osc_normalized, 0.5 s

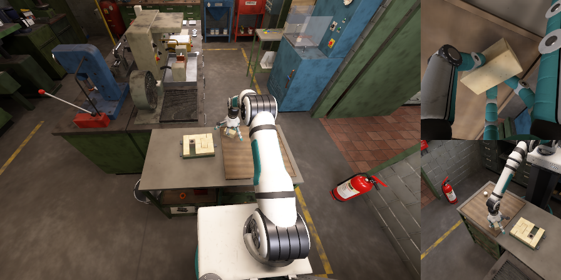R 727 -9 51, 0 0 -100, 84 -55 0, 38, tips 0 -25 145, 101 -33 139, 15 23 145, -15 23 146, -99 -32 140. Base. Camera 19 182 893, 60 -4 -80, -7 -100 0

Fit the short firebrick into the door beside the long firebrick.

[0.000, -0.001, 0.099, 0.000, 0.000, 0.000, 0.71, 0.000, 0.000, 0.000, -0.011, 0.003, 0.010, 0.005, -0.008, -0.004, -0.009, -0.013, -0.001, 0.015, 0.005, 0.008, 0.000, 0.000, 0.000]
